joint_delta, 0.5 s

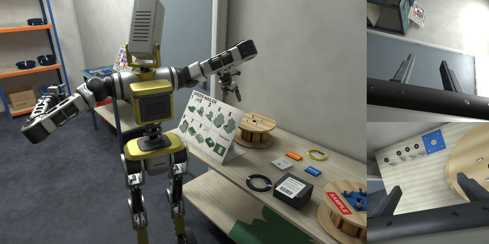R joints 45 131 -74 131 66 -56 -81, 192 -565 1023, 10 -45 -89, -98 -21 -1, 108. L joints -52 57 47 120 -26 20 5, 419 394 1129, 91 -41 0, 0 0 100, 50. Torso joints 479. Base. Camera -1119 223 1620, 84 -29 -46, -34 -94 -2

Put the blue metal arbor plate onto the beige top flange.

R494451531422584440589500 B500500500
